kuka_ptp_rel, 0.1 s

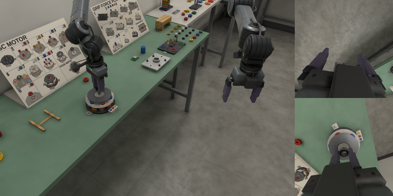R joints 8 41 -22 78 -67 -44 -50, 381 -388 105, 0 0 -100, 74 67 0, 31. L joints 25 -4 -8 69 2 -94 6, 570 169 218, 0 0 -100, 0 -100 0, 94. Torso joints 682. Base. Camera 1244 -185 788, -76 2 -65, 0 100 3

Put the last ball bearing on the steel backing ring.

R: PTP_REL {A1 -0.03, A2 -0.05, A3 -0.12, A4 -0.22, A5 0.35, A6 0.06, A7 -0.29}
R: GRIP(24.8)
